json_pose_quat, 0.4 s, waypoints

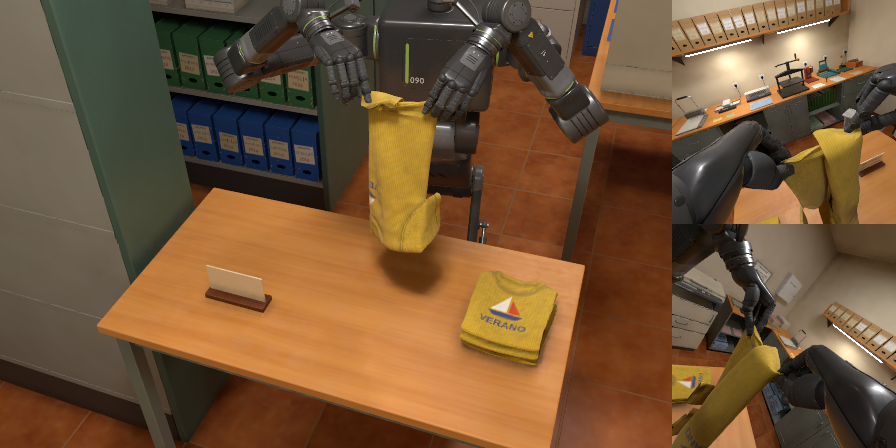R 474 -113 538, 31 29 -91, 67 61 42, 0, tips 21 59 118, 24 73 130, 5 35 119, -12 47 122, -28 49 110. L 496 39 535, 6 -45 -89, -97 19 -16, 0, tips 16 -41 124, 22 -54 127, 4 -47 125, -12 -47 122, -28 -49 109. Base. Camera 1717 157 1260, -75 -20 -64, -22 98 -5
{"right": {"position": [0.474, -0.113, 0.538], "rotation": [0.083, 0.393, 0.894, 0.199], "gripper": 0.000, "thumb": [0.021, 0.059, 0.118], "index": [0.024, 0.073, 0.130], "middle": [0.005, 0.035, 0.119], "ring": [-0.012, 0.047, 0.122], "little": [-0.028, 0.049, 0.110]}, "left": {"position": [0.496, 0.039, 0.535], "rotation": [0.119, 0.605, -0.761, 0.201], "gripper": 0.000, "thumb": [0.016, -0.041, 0.124], "index": [0.022, -0.054, 0.127], "middle": [0.004, -0.047, 0.125], "ring": [-0.012, -0.047, 0.122], "little": [-0.028, -0.049, 0.109]}, "base": [0.000, 0.000, 0.000]}

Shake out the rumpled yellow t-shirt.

{"right": {"position": [0.475, -0.118, 0.538], "rotation": [0.085, 0.396, 0.893, 0.196], "thumb": [0.021, 0.083, 0.100], "index": [0.018, 0.025, 0.112], "middle": [0.005, 0.036, 0.118]}, "left": {"position": [0.498, 0.045, 0.535], "rotation": [0.118, 0.607, -0.760, 0.200], "thumb": [0.021, -0.085, 0.097], "index": [0.019, -0.024, 0.112], "middle": [0.005, -0.034, 0.118], "little": [-0.028, -0.050, 0.109]}}
